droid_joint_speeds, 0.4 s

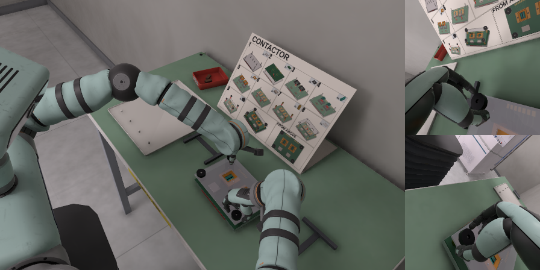R joints 84 60 -70 86 152 -89 -48, 511 -154 920, -1 0 -100, -38 92 0, 22, tips 13 15 104, 13 63 106, 5 36 62. L joints 122 13 -121 58 129 -94 148, 616 22 919, 0 0 -100, -55 -83 0, 22, tips 13 -15 104, 13 -64 106, 5 -36 62. Torso joints 197. Base. Camera 211 -488 1647, 36 61 -70, 86 -51 0

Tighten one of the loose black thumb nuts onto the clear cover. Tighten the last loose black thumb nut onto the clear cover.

[0.00, 0.00, 0.00, 0.00, 0.00, 0.00, 0.00, 1.00, 0.000, 0.016, -0.002, 0.002, -0.024, -0.003, 0.000, 0.000, 0.000, 0.00, 0.00, 0.00, 0.00, 0.00, 0.00, 0.00, 1.00, 0.000, -0.011, 0.002, 0.000, 0.019, -0.001, 0.000, 0.000, 0.000, 0.000, 0.000, 0.000, 0.000]
